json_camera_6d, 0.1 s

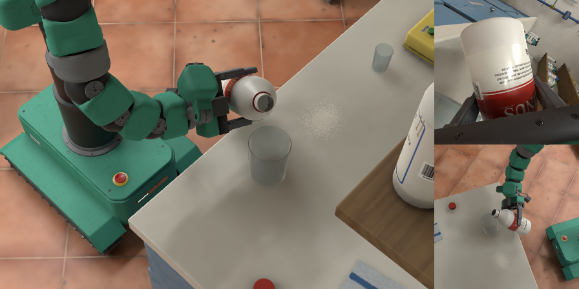R 68 -96 1327, 88 -24 41, -16 -96 -23, 79. Camera 1171, -1 -55 -84
{"arm": {"position": [0.068, -0.096, 1.327], "rotation": [-0.454, -0.139, 0.880, -0.157, -0.960, -0.233], "gripper": 0.079}}

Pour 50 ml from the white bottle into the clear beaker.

{"arm": {"position": [0.067, -0.094, 1.327], "rotation": [-0.467, -0.162, 0.869, -0.155, -0.953, -0.261], "gripper": 0.069}}
